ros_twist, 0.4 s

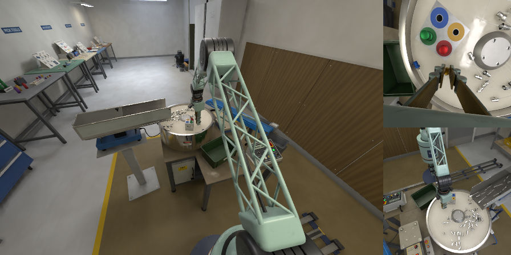R 974 -122 27, 1 -7 -100, 99 12 0, 15. Camera 62 188 769, 74 -20 -64, -26 -97 0

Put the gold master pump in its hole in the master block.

twist: {linear: {x: 0.000, y: 0.001, z: 0.068}, angular: {x: -0.16, y: 0.04, z: 0.35}}
gripper: {position: 0.012}
